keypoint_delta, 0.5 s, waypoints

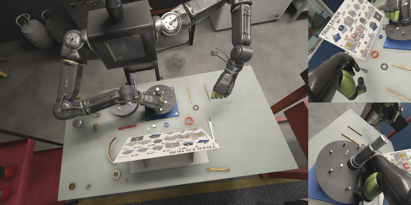R -92 839 353, 2 100 3, 100 -2 -2, 2, tips 17 35 105, 18 59 106, 7 43 73, -10 40 65, -21 39 58. L 230 746 361, 1 100 0, 54 0 84, 8, tips 18 -30 106, 18 -63 108, 7 -43 74, -10 -40 66, -22 -39 60. Base. Camera 1761, -10 91 40, 99 11 0

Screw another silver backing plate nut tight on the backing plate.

R497499500517500514494501487t501504498i501494498m500500497r500500497l500500497 L501500501497500496501500503t500500500i500501500m500500500r500500500l501500499 B500500500
